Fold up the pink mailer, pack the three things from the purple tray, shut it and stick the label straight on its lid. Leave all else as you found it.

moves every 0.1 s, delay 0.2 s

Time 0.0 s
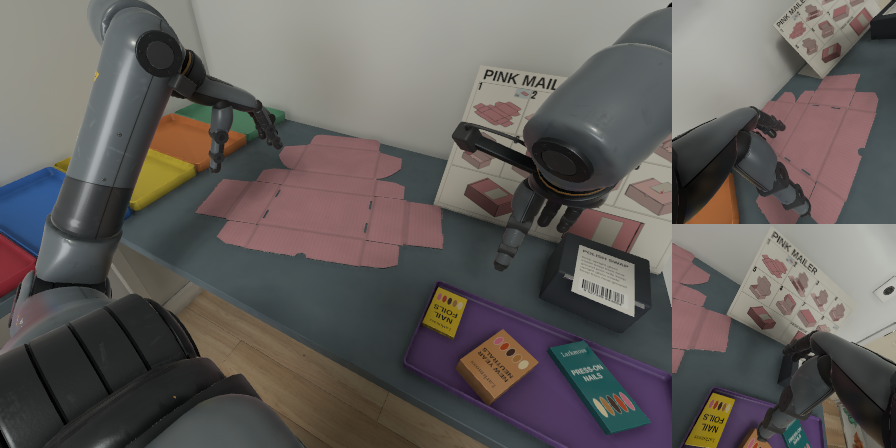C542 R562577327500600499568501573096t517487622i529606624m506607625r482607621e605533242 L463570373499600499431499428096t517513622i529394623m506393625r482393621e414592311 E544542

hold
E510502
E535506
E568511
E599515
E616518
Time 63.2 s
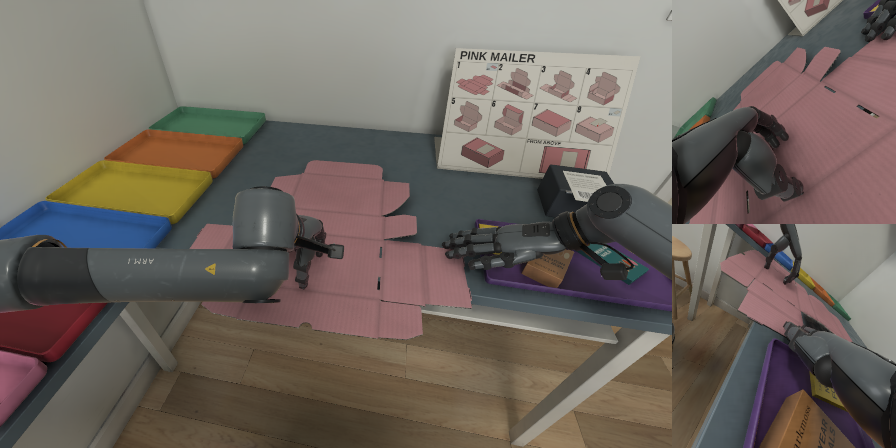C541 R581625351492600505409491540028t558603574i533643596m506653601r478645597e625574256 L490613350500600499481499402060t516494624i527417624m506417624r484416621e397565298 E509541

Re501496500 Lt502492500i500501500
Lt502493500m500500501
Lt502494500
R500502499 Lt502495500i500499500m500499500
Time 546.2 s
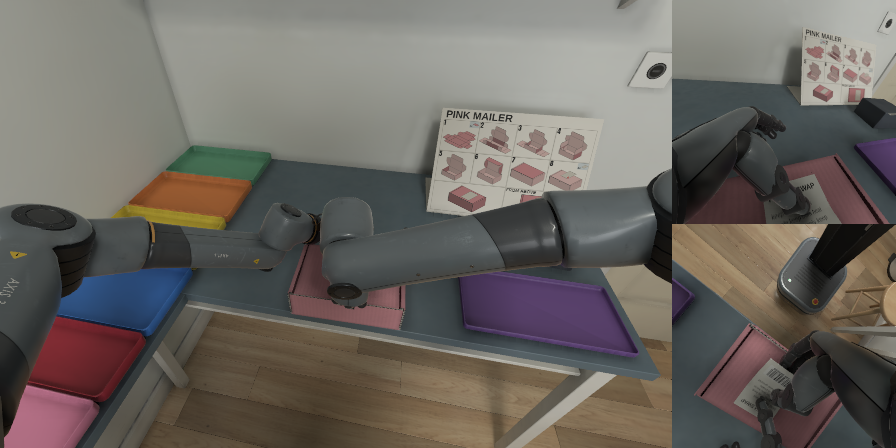C541 R515629355514563576490577437024t517526623i525567624m506567624r486568621e581547302 L517635385570570485482497402096t517512621i529395624m506395625r482395621e419568314 E509541

R500500499
R500500498
R499500498
R499501497
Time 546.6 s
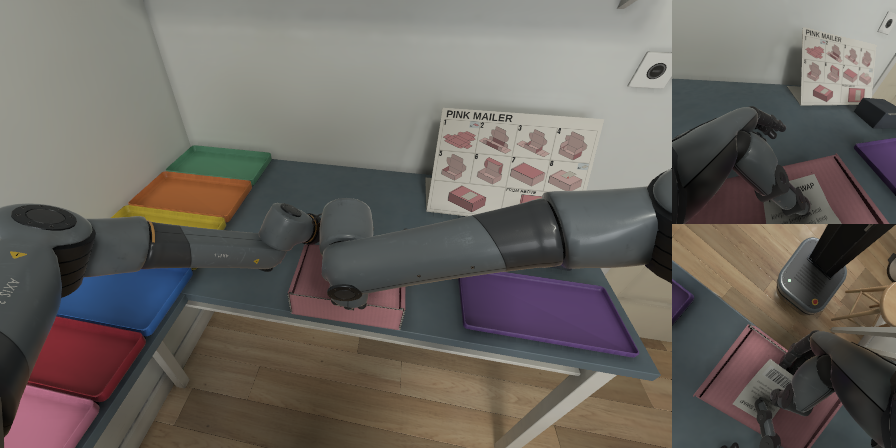C541 R515629355514563576490577437024t517526623i525567624m506567624r486568621e581547302 L517635385570570485482496402096t517512621i529395624m506395625r482395621e419568314 E509541

R499501497
hold
hold
hold
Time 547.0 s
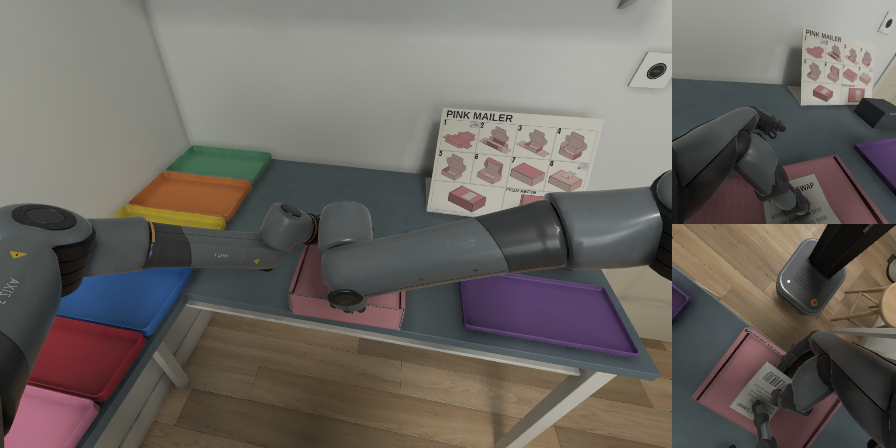C541 R514629352513563576490577437024t517526623i525567624m506567624r486568621e582547302 L517635385570570485482496402096t517512621i529395624m506395625r482395621e419568314 E509541

R500501500 Lt489491501
R499500497
R499500494 Lt489491501
R499501492
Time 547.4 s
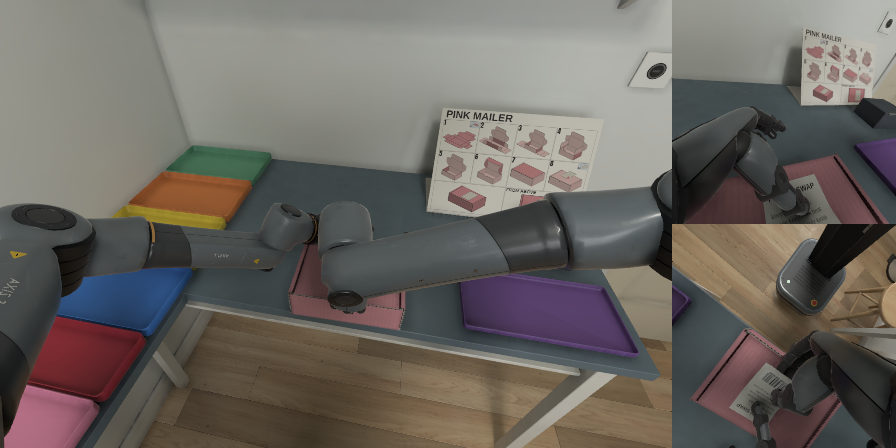C541 R514629352514563576490577437024t517526623i525567624m506567624r486568621e582547302 L517635385570570485482496402096t517512621i529395624m506395625r482395621e419568314 E509541

R499501491
R498500490 Lt489491500
R497500489e502495499
R497501488e500496500 Lt489492500
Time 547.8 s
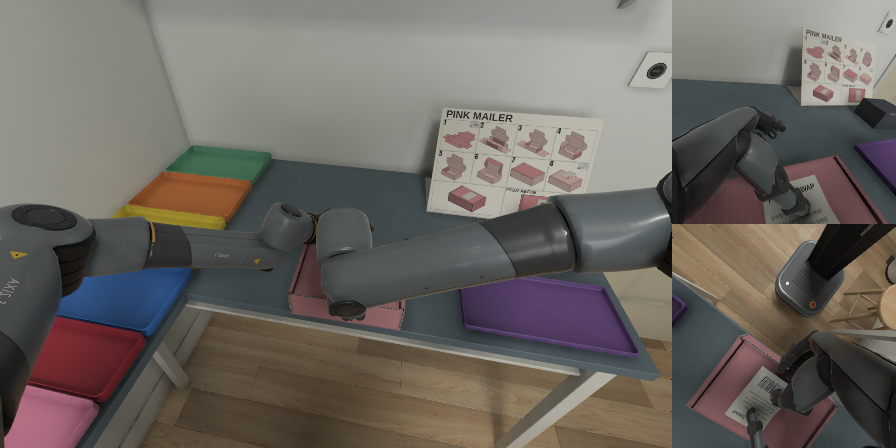C541 R513628347514563576490577437024t517526623i525567624m506567624r486568621e583546301 L517635385570570485482497402096t517512621i529395624m506395625r482395621e419568314 E509541

R498501488e502498499 Lt489492500
R499502489e502499499
R499501494 Lt489492501
hold
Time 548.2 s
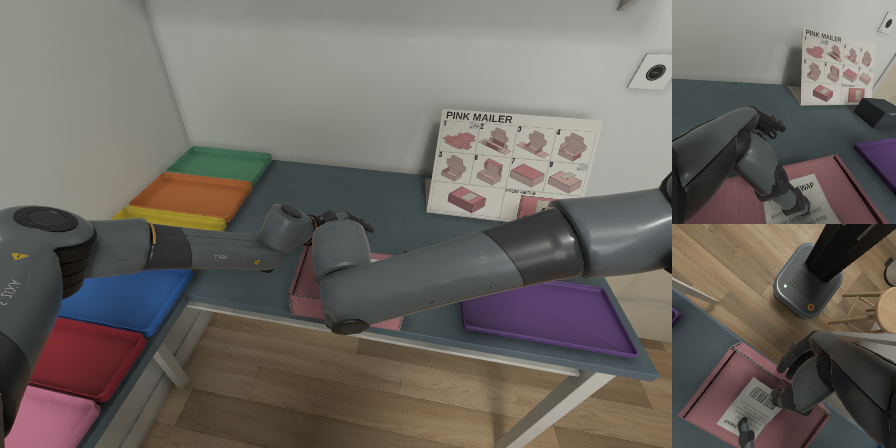C541 R512628342513563576490577437024t517526623i525567624m506567624r486568621e583545301 L517635385570570485482497402096t517512621i529395624m506395625r482395621e419568314 E509541

hold
hold
R500503499501496501500t500502500m500498500r500496500 L499506499t489492500
R499505496502492501500t500504500i500497500m500496500r501494500 L498502499
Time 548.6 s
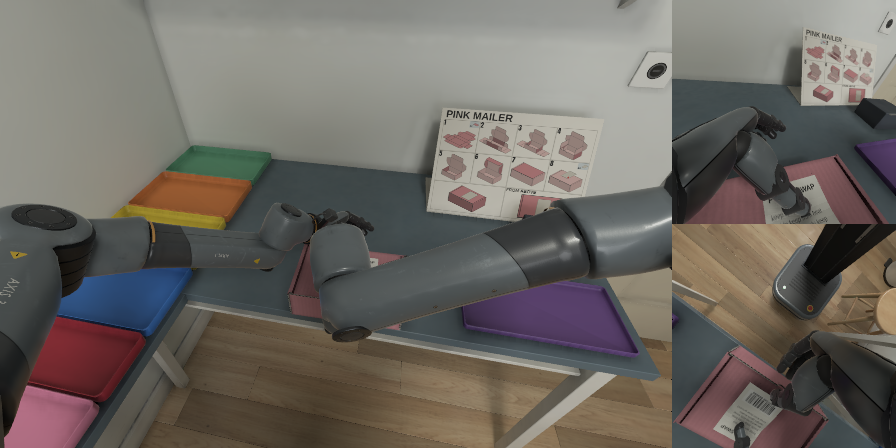C541 R512628340514563576490577437024t517526623i525567624m506567624r486568621e583545301 L517635385570570485482497402096t517513622i529395624m506395625r482395621e419568314 E509541

R500506495503490500500m500496500 L498499499
R500507496503489500500t500503500m500496500r500496499 L498496500504500500500t491494500
R499508497503488501500t500503500i500497500m500496500 L499493500506500500500t494496500
R499509497504487501500t500503500r500499500 L500490501508500500500t498497500
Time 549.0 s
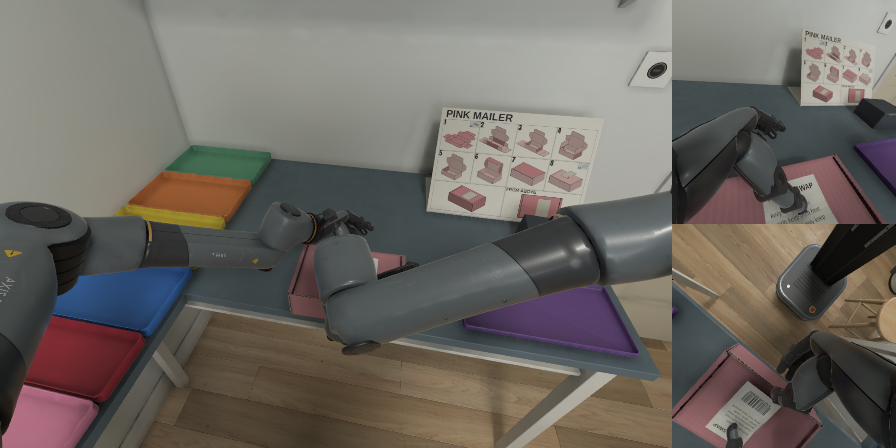C541 R511630338504561579496579439018t517530623i525565624m506564624r486562621e585546300 L517633384570570486482498402096t512508622i529395624m506395625r482395621e417567313 E509541

R500511497504487501500i500497500 L500487502510499499500t503501500
R501512498504487501500t500499500i500501500m500501500 L500486503511499499500t508505501
R500514500505487501500t500504499i500499500m500499500 L500489504511499499500t508506500
R500516501505486500500t500501500 L501492506511499499500t506504500
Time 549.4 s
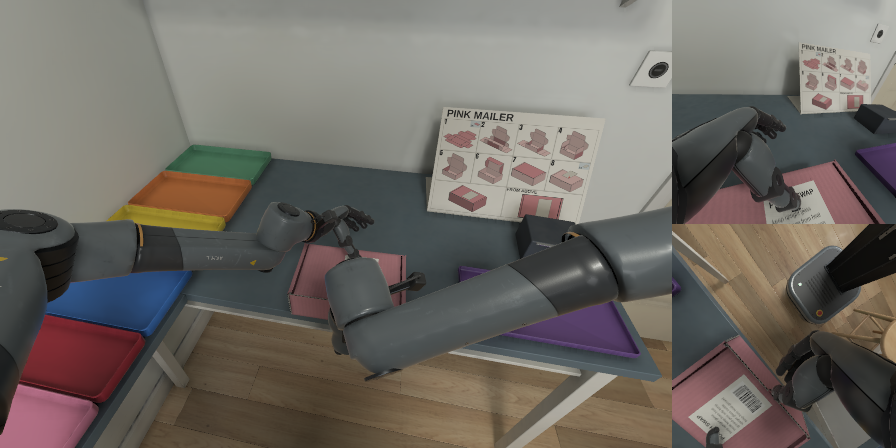C541 R511634337487556582507583444012t517533623i525562624m506560624r486561621e589548298 L517629384570571495483510402094t509505622i529395624m506395625r482395621e414571309 E509541

R499517501504486500500t500502500i500499500m500499500 L501495506511499499500
R498516502504487501500t500507498i500496499m500498499 L500495506511498499500
R497514502504488501500t500499500i500500501m500501500 L500496507509498499500
R497510503503489501500t500501500i500500501m500499500 L501498507506499500500
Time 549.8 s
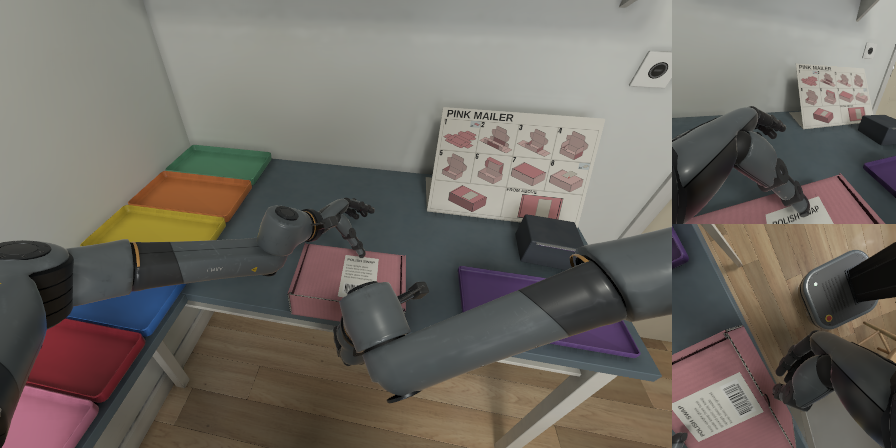C541 R509641337470550581517586452010t517534623i525562624m506560624r486561621e591552297 L517625387570570508485526405096t517511622i529395624m506395625r482395621e413581305 E509541

R498507507502493501500t500504499i500498499m500498500 L501500506503500500500
R500505511501497500500t500498501i500499500m500500501 L500501505
R500502510
R500500507500499500500 L500500501
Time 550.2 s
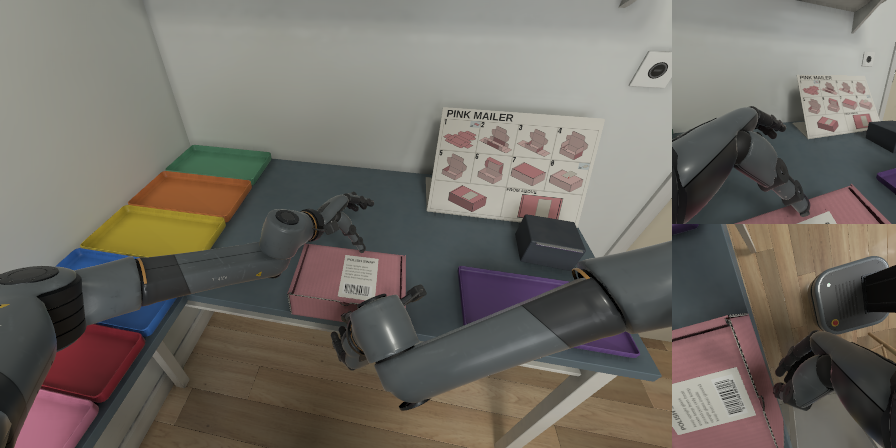C541 R508645340459547578522588459004t517538622i525559624m506558624r486561621e592554297 L517625390570570515486534407096t517511622i529395624m506395625r482395621e414585305 E509541

R501500505m500501500
R502500506
R503499507t500498501
R502499508
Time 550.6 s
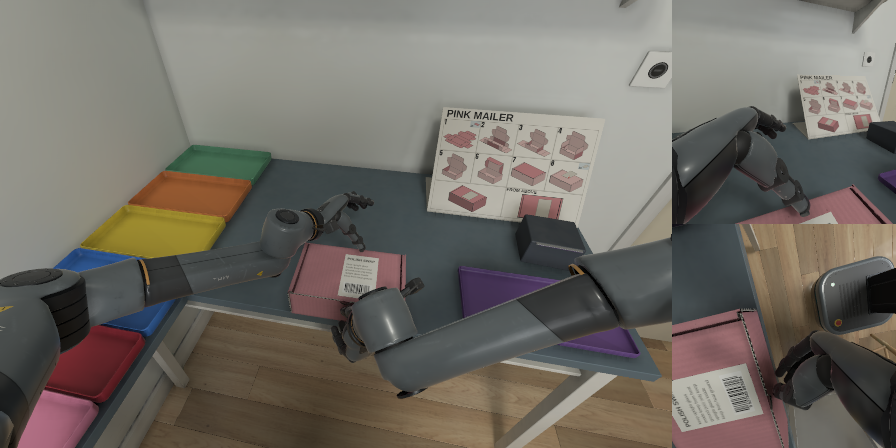C541 R508645343458547578522588459009t517535623i525560625m506560625r486561621e592554297 L517625391571569514486534407096t517511622i529395624m506395625r482395621e415585305 E509541

R501500508
R501500507
R501500507t500499500
R501500508
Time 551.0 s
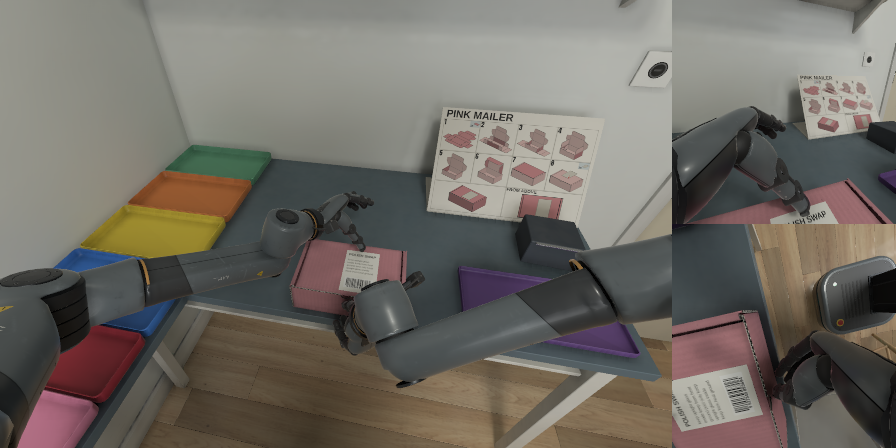C541 R509645346458547578522588459010t517533624i525560625m506560625r486561621e591553297 L517625391571569514486534407096t517511622i529395624m506395625r482395621e414585305 E509541

R501500507
R501500505
hold
hold
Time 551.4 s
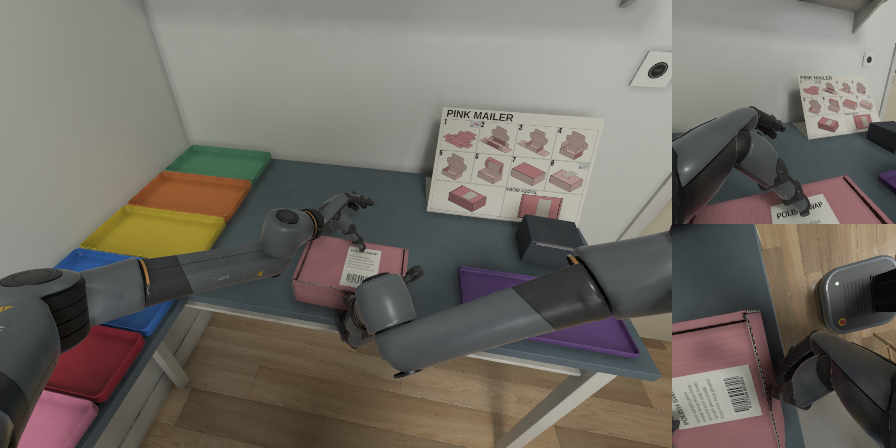C541 R509645350458547578522588459011t516533624i525560625m506560625r486561621e591553298 L517625391571569514486534407096t517511622i529395624m506395625r482395621e415585305 E509541

hold
hold
Rt501500500
R501499499t501500499
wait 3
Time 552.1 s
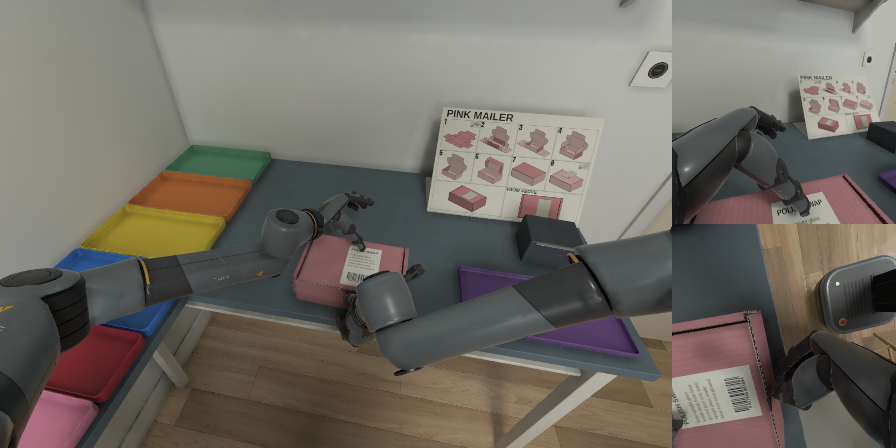C541 R509645349458547578522588459010t517533623i525560625m506560625r486561621e591552298 L517625391571569514486534407096t517511622i529395624m506395625r482395621e414585305 E509541

Rt500500501
L500500499
L500503497
L500506494
L501507492
L501508491
